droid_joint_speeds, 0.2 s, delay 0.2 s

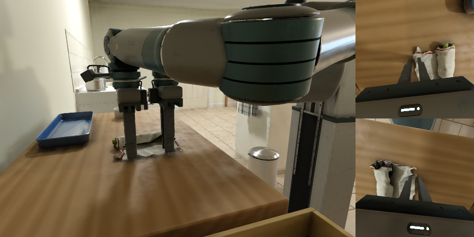R joints 90 -9 -94 83 -90 86 -99, 512 200 23, 0 0 -100, -19 98 0, 20. L joints 78 41 -77 103 82 -97 -108, 608 225 22, 0 -1 -100, 20 -98 1, 20. Torso joints 675. Base. Camera 539 742 235, -10 -96 -24, -99 11 -2

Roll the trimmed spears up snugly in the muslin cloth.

[0.00, 0.00, 0.00, 0.01, 0.00, 0.00, 0.00, 0.84, -0.01, 0.00, 0.00, 0.00, 0.00, 0.00, 0.00, 0.85, 0.000, 0.000, 0.000, 0.00]
